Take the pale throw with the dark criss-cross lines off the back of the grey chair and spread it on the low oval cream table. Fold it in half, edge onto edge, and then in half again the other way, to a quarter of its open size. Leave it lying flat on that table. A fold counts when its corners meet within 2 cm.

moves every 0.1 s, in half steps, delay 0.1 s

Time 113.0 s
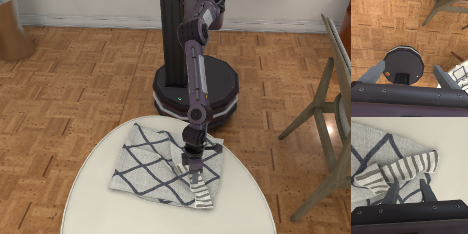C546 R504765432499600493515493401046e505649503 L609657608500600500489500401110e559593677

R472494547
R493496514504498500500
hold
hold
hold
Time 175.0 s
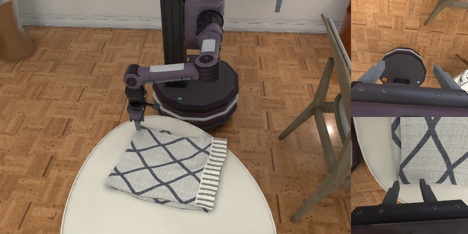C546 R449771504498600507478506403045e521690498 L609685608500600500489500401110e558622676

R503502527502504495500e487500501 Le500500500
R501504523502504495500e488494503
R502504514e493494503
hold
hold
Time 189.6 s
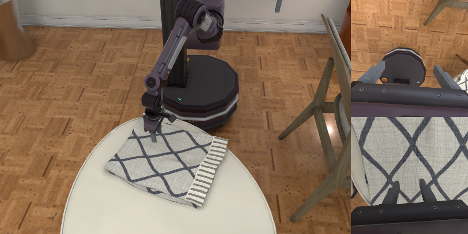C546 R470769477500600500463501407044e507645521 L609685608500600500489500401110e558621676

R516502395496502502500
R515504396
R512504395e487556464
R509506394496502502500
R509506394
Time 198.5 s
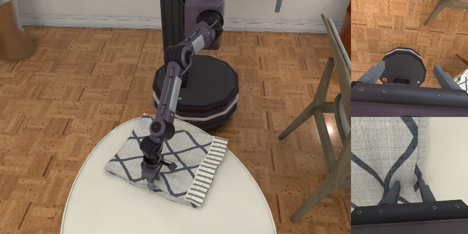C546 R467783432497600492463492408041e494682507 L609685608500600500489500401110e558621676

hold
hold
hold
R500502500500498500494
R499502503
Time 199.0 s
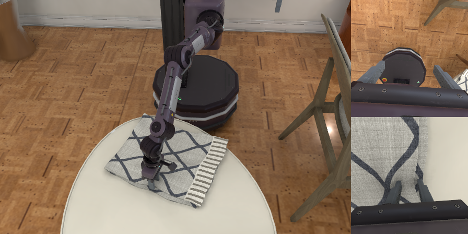C546 R467783432498600493463492407030e494683507 L609685608500600500489500401110e558621676

R500502504500500500494
R501502506
R502502506498500501493
R503502507
R504502509500500500490
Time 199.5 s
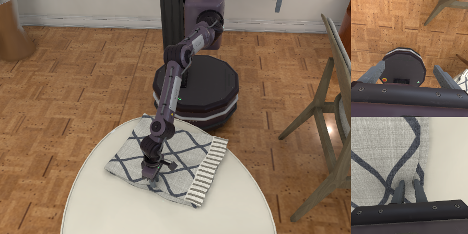C546 R467784433497600492463492407020e494681508 L609685608500600500489500401110e558621676

R503502507502500499490
R503502507502500499494
R504502509500500500494
R503502507
R503502507
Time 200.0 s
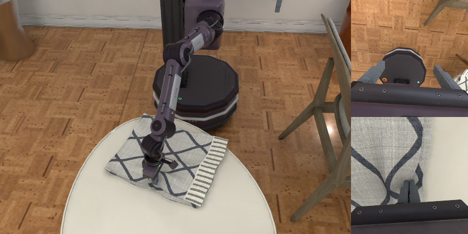C546 R468784434497600492463492407001e493680508 L609685608500600500489500401110e558621676

R503502507
R502502510
hold
R502502506
R502504506
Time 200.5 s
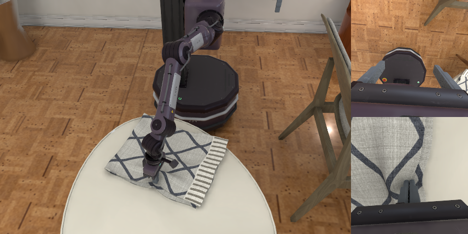C546 R468784435497600492463492407001e493679509 L609685608500600500489500401110e558621676

hold
hold
hold
R497502493
R491502480
R490502472
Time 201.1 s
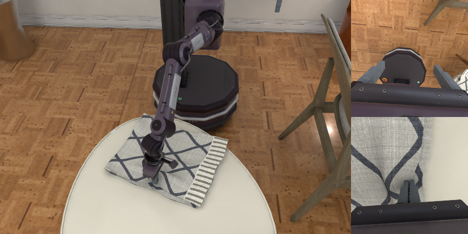C546 R467784433497600493463492407002e494681508 L609685608500600500489500401110e558621676

R492498475
R495474493
R497452514500500500506
R499448539e477438527
R504460561503500501514e469434539
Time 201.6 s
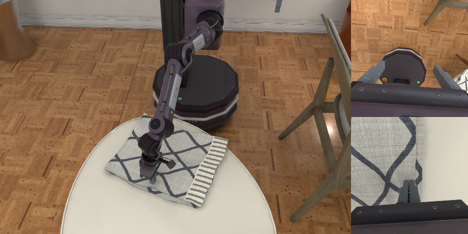C546 R466776434497600493463492407001e493676510 L609685608500600500489500401110e558622676

R506472580503500503500e468432546
R508482595506500504524e469436550
R505486600506502504500
R506488602506502504509
R504490602508500503500
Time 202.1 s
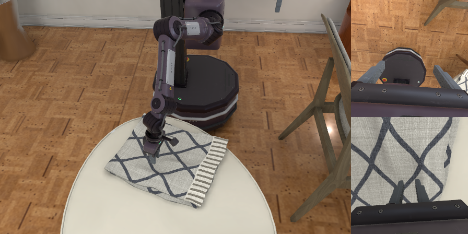C546 R468771459493600497463495407035e484657525 L609685608500600500489500401110e558621676

R503490599508500503510
R499494596506502504500e520446533
R496496593505500502500e564436508
R490496595506500504500e582442493
R485498598506502504500e574458490
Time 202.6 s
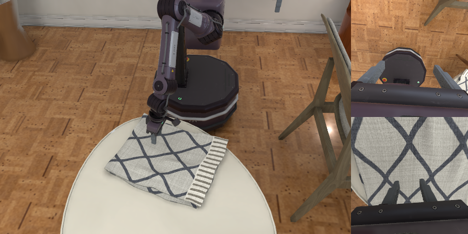C546 R467769486488599503463498407045e495641532 L609685608500600500489500401110e558621676

R480502597508502503500e557474491
R476504597508502503500e548488486
R472506597507500506500e550498474
R469508596507500506500e550510464
R469510596509500505500e544524455
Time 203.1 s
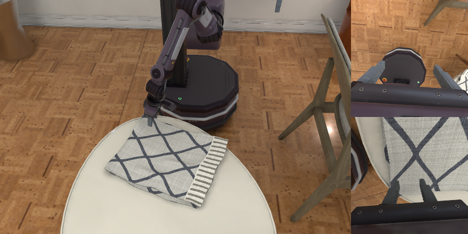C546 R460771513484598510462503408045e510638526 L609685608500600500489500401110e558621676

R468508594508500503500e537534449
R479504563503502503500e522528465
R492500523
hold
hold
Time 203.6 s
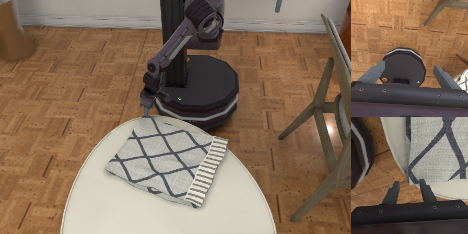C546 R456772526481597513461505408045e515643519 L609685608500600500489500401110e558622676

R500500500
hold
hold
R498502501
hold
R500500500
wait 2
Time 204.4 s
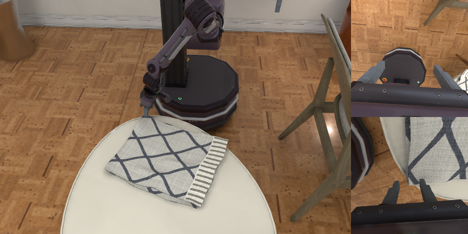C546 R456772526481597513461505408045e515644519 L609685608500600500489500401110e558622676

R499514498e503518481
R499528494500502500500e504536468
R501534493
R501532493500502500500
R500532496500504500500
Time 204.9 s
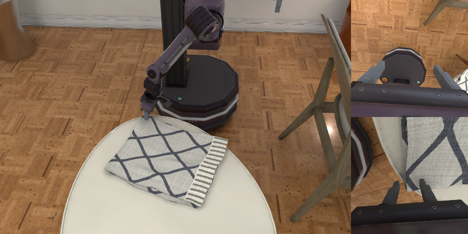C546 R456779525482597514459505409045e514650514 L609685608500600500489500401110e558622676

R500530496
R500518496
hold
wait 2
R502504499499500498493
hold
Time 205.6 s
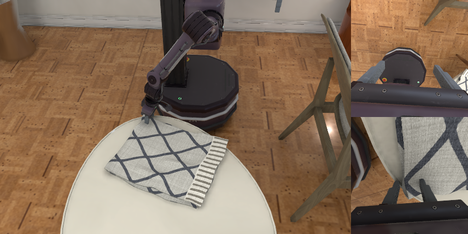C546 R456783524481597514458505409044e513653512 L609685608500600500489500401110e558622676

hold
hold
hold
hold
R501502502502500499492
hold
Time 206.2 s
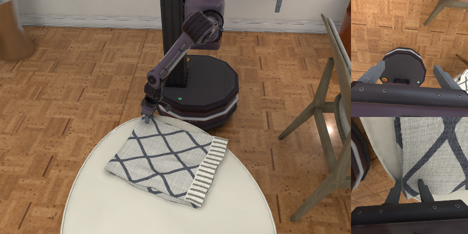C546 R456783523481597513458504409031e513653512 L609685608500600500489500401110e558622676

R500504500501500497492
R499502498
R499502498502500499492
R498502496
R499502498500500500492
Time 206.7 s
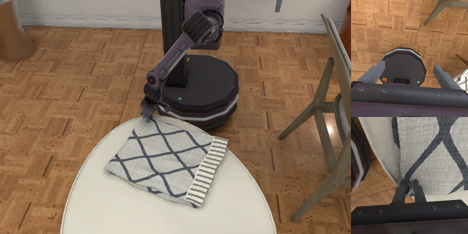C546 R456783523481597514458505409016e513653512 L609685608500600500489500401110e558622676

R498502496499500498492
R498502496499500498493
R498500496500500500493
R498500496500500500494
R498500496
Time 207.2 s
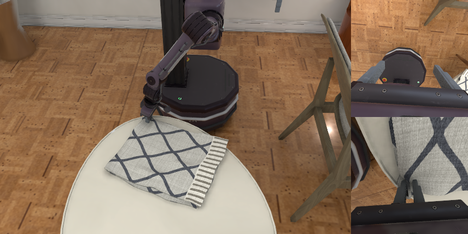C546 R455783522482597514458505409013e513654512 L609685608500600500489500401110e558622676

R498500496
hold
hold
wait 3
R496494502
R491488504
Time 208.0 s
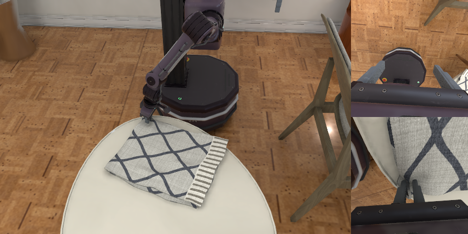C546 R455783521482597514458505409013e513653512 L609685608500600500489500401110e558622676

R484486504
R483490505
R489494505
hold
hold
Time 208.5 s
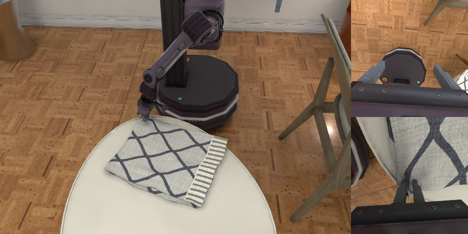C546 R452781522482597514458505409013e512653512 L609685608500600500489500401110e558622676

R498500501
hold
R490500502
R483500501
R480500498e525544466
R481500502e548580445
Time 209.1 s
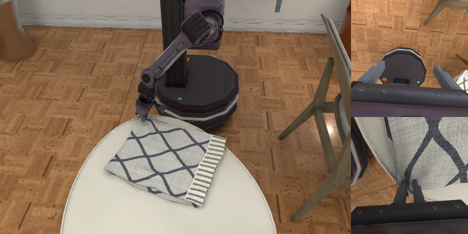C546 R449781521482597514458505409013e514658509 L609685608500600500489500401110e558621676

R488500507e532562463
hold
hold
hold
R498502501488502507500
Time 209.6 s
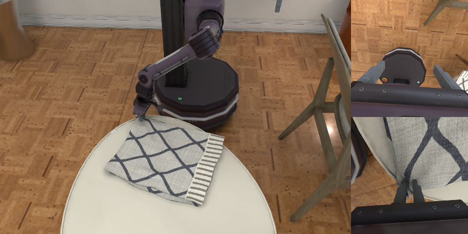C546 R448781522482597514458505409013e518665504 L609685608500600500489500401110e559621676

R498502501474502515500e511498500
R497500499471500519500e517508495
R497500499471500519500e516516491
R500500500471502519500e511520491
R500498500468502518500e508526488
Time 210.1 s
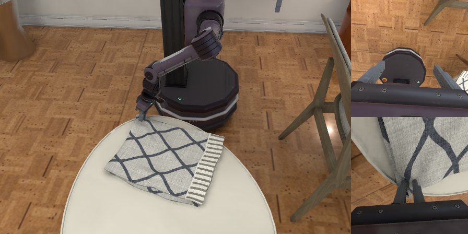C546 R447781522466593489458474413013e521667503 L609685608500600500489500401110e558622676

R497498499468500518500e503534488
R497498499471500519500e503538488
R500498500471502519500
R498496501469502520500e498540490
R498498501470500517500
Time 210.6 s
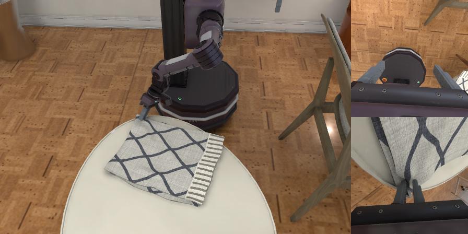C546 R447781522450579464465444425013e522677500 L609685608500600500489500401110e558621676

R498496501473500518500e497538493
R500498500483500511500
hold
hold
hold
R493498503
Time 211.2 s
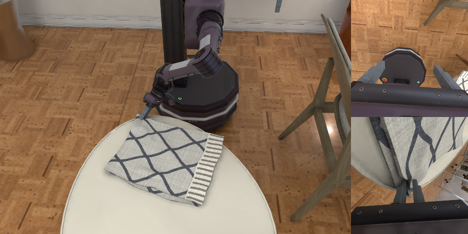C546 R447781522444569455470432433013e521683499 L609685608500600500489500401110e558621676

R487498505
R484498504
R484496504
R489498505
hold
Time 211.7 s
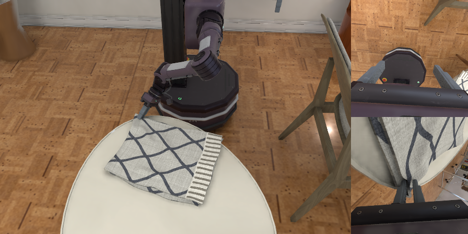C546 R444780522444569455470432433013e520687498 L609685608500600500489500401110e558621676

hold
hold
hold
R501496502497500499507
R501494502497500499510
R499494503500500500508
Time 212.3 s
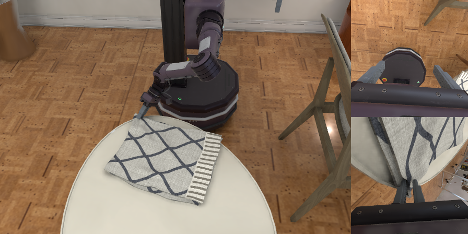C546 R444780523444569454470432433013e520687498 L609685608500600500489500401110e558621676

R500494504500500500519
hold
R499496503
hold
hold
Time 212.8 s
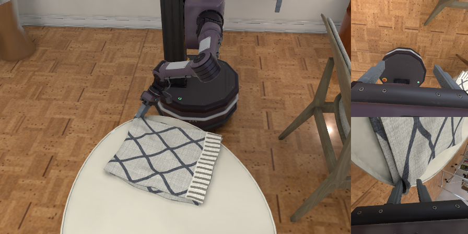C546 R444779523444569454470432433032e520688498 L609685608500600500489500401110e558621676

hold
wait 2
R513480514
R526462526e504506500
R528446519500500500500e513498499
R525440502502498499503e525476502
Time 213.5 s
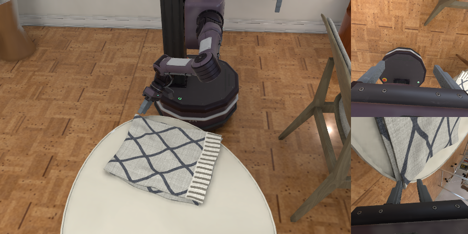C546 R449771527444569455470432433032e521687498 L609685608500600500489500401110e558621676

R520446474506494499500e551434507
R509460450513490499510
R498478438522486500500
R491492432529482501517
R487500429529482503500
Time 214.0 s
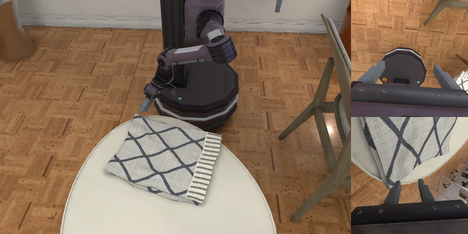C546 R450763513449576460478444420049e537668503 L609685608500600500489500401110e558622676

R487500429529482503506
R485502428530480500500
R481504425529480501503
R476508423527482502500
R472510423524484501500
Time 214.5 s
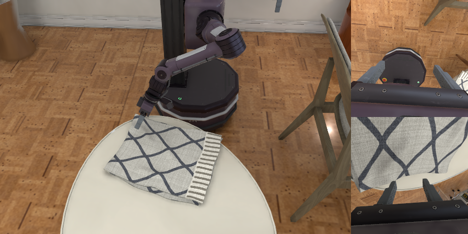C546 R445764492453585474495468405058e542667504 L609685608500600500489500401110e558622676

R467512423524486501500
R464514420522486500500
R459516418520486500500
R456518417520486500500
R453516414520486500500
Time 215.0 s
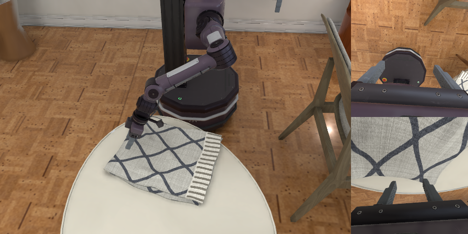C546 R435769469456589487508490401058e531678499 L609685608500600500489500401110e558622676

R456516417518486501500
R466512434513488501500
R475508452511490500500
R479506457509492501500
R480508458507494501500
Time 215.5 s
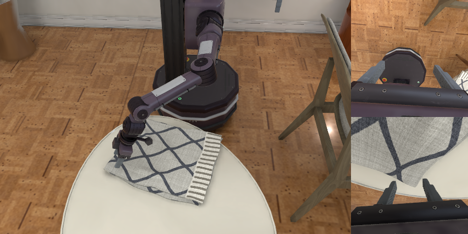C546 R426772452456590496518504402058e515696499 L609685608500600500489500401110e558622677

R485506476506496499500
R493502494
hold
hold
hold
hold
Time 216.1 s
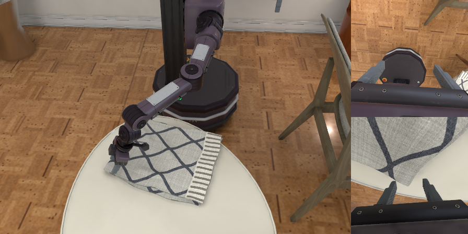C546 R424773448456590498520507402058e507702502 L609685608500600500489500401110e558622677

hold
hold
R501496502
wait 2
R500504500500500500505
R499526498e492504506
R501548497e487512505
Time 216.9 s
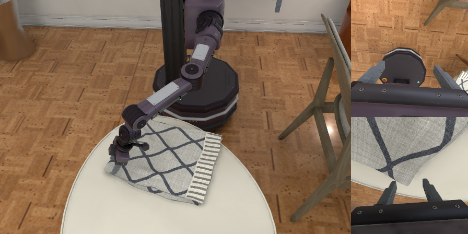C546 R424774448456590498520507402058e506702502 L609685608500600500489500401110e558622676

R501548497e484518509
R500540500e487520510
R501520502e493512505
hold
hold
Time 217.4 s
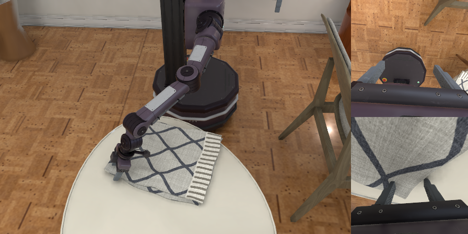C546 R424784447456590498520508402064e504705503 L609685608500600500489500401110e558622676

hold
hold
hold
R499504503497500499489
hold
R501504502499500498500
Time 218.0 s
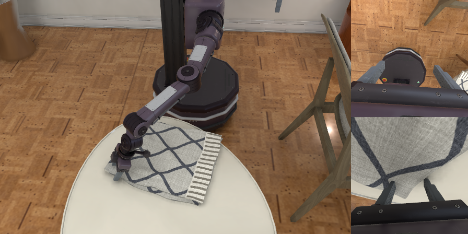C546 R424784447455589497520507402063e504705503 L609685608500600500489500401110e558622676

hold
hold
hold
R500504500497500499490
R501504502
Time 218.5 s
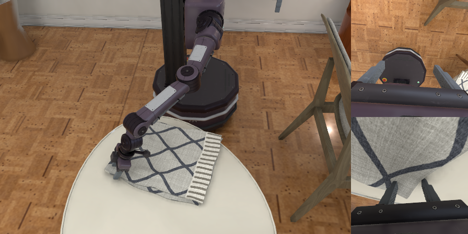C546 R424784448455589498520508402044e504705503 L609685608500600500489500401110e558622676

R501506502499500498490
R500506504499500498490
R500506504497500497490
R500506504497500497490
R501506502499498498490
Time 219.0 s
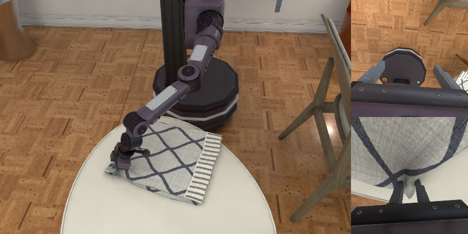C546 R423783449455589498520507402025e505705502 L609685608500600500489500401110e558622676

R500506504499500498490
R502508504499500498492
R501508506499500498492
R502508506499500498495
R501508506499500498495
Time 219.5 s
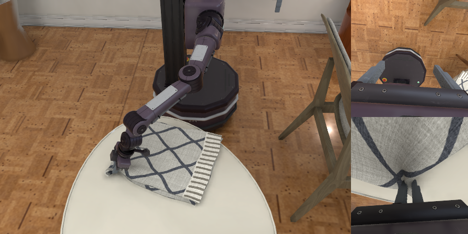C546 R423783449455589498520508402007e506705502 L609685608500600500489500401110e558622676

hold
hold
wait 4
R505480513
R514450522499502498500
R520426533492512501500
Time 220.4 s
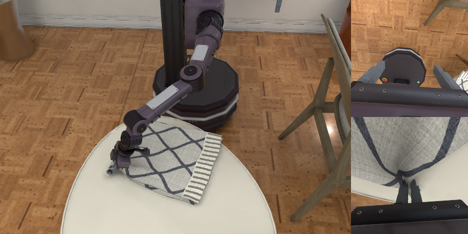C546 R424780451456590498520507402006e512700500 L609685608500600500489500401110e558622676

R523418544488522503500
R526422556486528504500e570424496
R528432560484532504500
R528448566484534504500
R528464571484534503500
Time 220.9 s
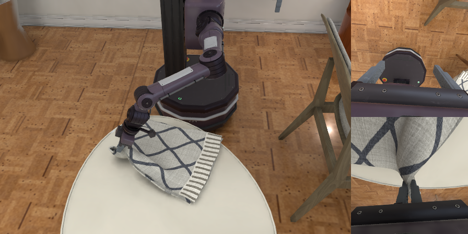C546 R431760465452588497497494400006e532679499 L609685608500600500489500401110e558622676

R525474574484532503500
R526478576484534504500
R526482578484534504500
R526484576484532503500
R523494575484532503500
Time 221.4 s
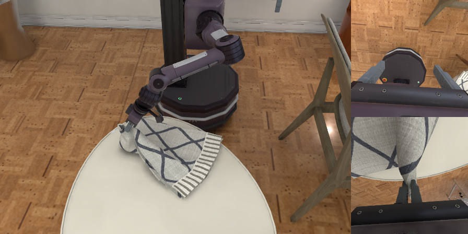C546 R439754486448586498467478408006e545669504 L609685608500600500489500401110e558622676

R522506573484534504500
R521520569483532505500
R518530568483532505500
R518542568484534504500
R517550567484532503500
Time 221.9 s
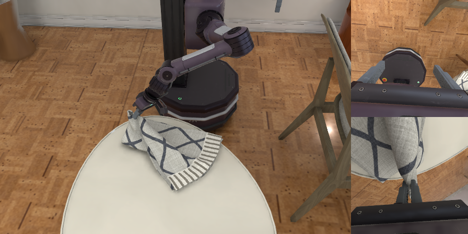C546 R445759505444583501442463428006e550666507 L609685608500600500489500401110e558622676

R515554565482532503500
R515552561484530504500
R509532537491518504500
hold
R501500502499502498500
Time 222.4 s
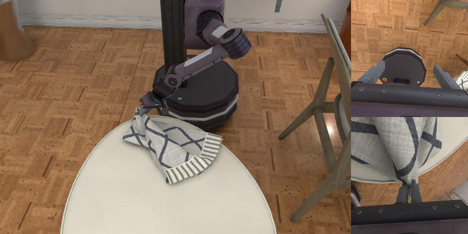C546 R449771519442582504429452448006e547667505 L609685608500600500489500401110e558622676

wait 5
R498500501
hold
R498500501
hold
hold
R482512503
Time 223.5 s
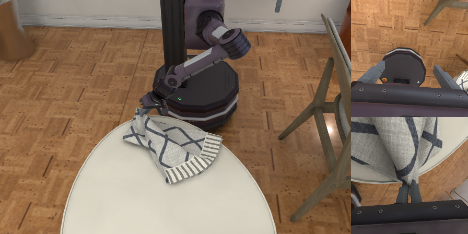C546 R449771519443582505428453448006e546667505 L609685608500600500489500401110e558622676

R467526505
R472534505
R484532503
R492520501
hold
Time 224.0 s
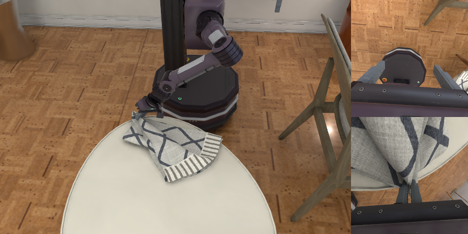C546 R443778520443582505428453448006e539674501 L609685608500600500489500401110e558622676

hold
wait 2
R498498501500500500510
R498496501500500500518
R498494501
R501492502500500500530
